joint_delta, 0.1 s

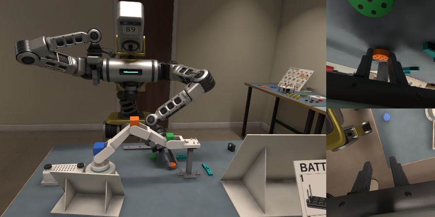R joints 113 49 -65 140 -47 104 13, 208 -161 327, 0 0 -100, 100 -6 0, 35. L joints 91 23 -132 111 -139 81 -40, 451 175 20, 56 36 -75, -53 85 0, 29. Torso joints 472. Base. Camera 1268 3 513, -95 14 -28, 14 99 4

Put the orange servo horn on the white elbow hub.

L500500500500500500500471 B500500500
